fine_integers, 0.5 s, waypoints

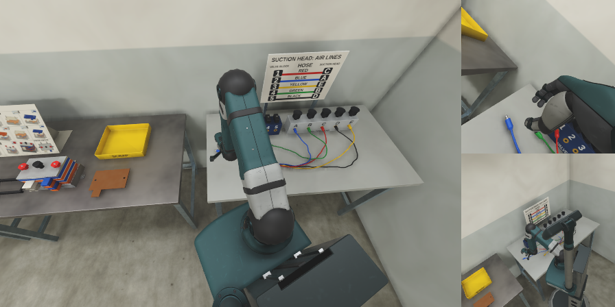R 573 -80 142, 34 -6 -94, 92 -17 34, 35, tips 15 22 124, 24 71 125, 6 72 126. Base. Head -27 56. Camera 3 140 935, 50 -26 -82, -46 -89 0
57278,-8043,14194,21979,18227,3237,3456,1515,2187,12413,2391,7124,12533,640,7162,12564,0,0,0,-4754,9702

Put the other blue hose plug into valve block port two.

58916,-10172,7324,25980,15097,6347,3455,1492,2179,12403,2392,7105,12530,637,7152,12564,4,0,-3,-4745,9703
